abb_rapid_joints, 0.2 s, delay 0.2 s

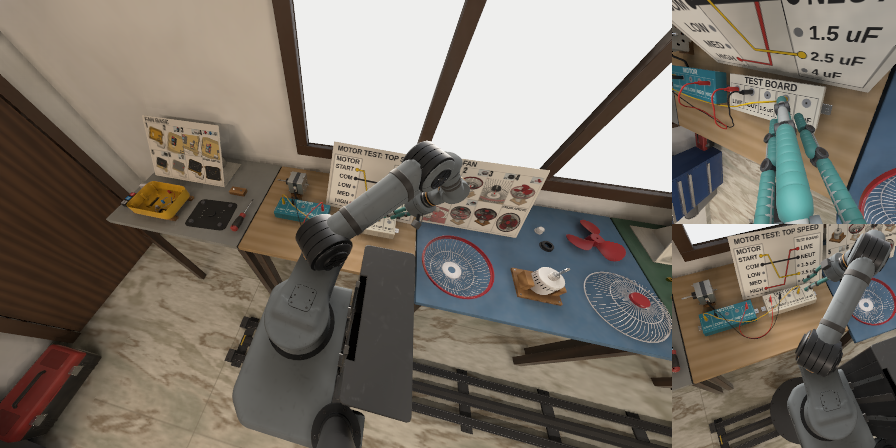R joints 97 41 61 80 16 71 -138, -136 -521 115, 51 -22 -83, -63 -76 -18, 33. Torso joints 852. Base. Head -77 54. Camera -44 97 856, 13 -57 -81, -98 -22 0
MoveAbsJ [96.7,40.8,60.9,79.6,16.2,70.5,-138.1], vmax, fine, tool0;
g_MoveTo 32.8;
Set_torso [852.3];
Set_base [0.0,0.0,0.0];
Set_head [-77.3,54.4];

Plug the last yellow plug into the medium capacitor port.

MoveAbsJ [94.8,42.6,55.5,83.5,14.1,69.7,-135.3], vmax, fine, tool0;
Set_base [-0.1,0.0,0.0];
